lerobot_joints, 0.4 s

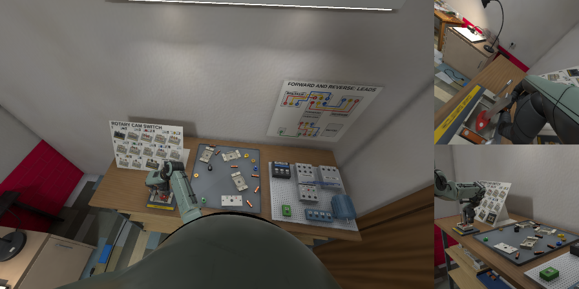R joints -37 15 70 35 -64 -65, 439 420 19, 0 5 -100, -3 100 5, 0, tips 23 42 128, 25 68 130, 8 54 78, -13 51 70. Torso joints 844. Base. Camera 103 16 953, 60 13 -79, 21 -98 0
{"j1.pos": -37.0, "j2.pos": 14.9, "j3.pos": 69.9, "j4.pos": 35.2, "j5.pos": -63.9, "j6.pos": -64.6, "grip.pos": 0, "thumb_x.pos": 22.6, "thumb_y.pos": 41.7, "thumb_z.pos": 128.4, "index_x.pos": 25.1, "index_y.pos": 68.0, "index_z.pos": 130.2, "middle_x.pos": 8.1, "middle_y.pos": 53.6, "middle_z.pos": 78.0, "ring_x.pos": -13.4, "ring_y.pos": 50.5, "ring_z.pos": 69.7, "t1.pos": 843.8, "forward.pos": 0.0, "left.pos": 0.0, "turn_left.pos": 0.0}

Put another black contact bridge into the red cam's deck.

{"j1.pos": -37.1, "j2.pos": 14.8, "j3.pos": 69.3, "j4.pos": 35.4, "j5.pos": -63.2, "j6.pos": -65.0, "grip.pos": 0, "thumb_x.pos": 22.5, "thumb_y.pos": 44.4, "thumb_z.pos": 127.4, "index_x.pos": 25.1, "index_y.pos": 64.0, "index_z.pos": 128.2, "middle_x.pos": 8.1, "middle_y.pos": 53.7, "middle_z.pos": 78.1, "ring_x.pos": -13.4, "ring_y.pos": 50.1, "ring_z.pos": 70.1, "t1.pos": 843.8, "forward.pos": 0.0, "left.pos": 0.0, "turn_left.pos": 0.0}
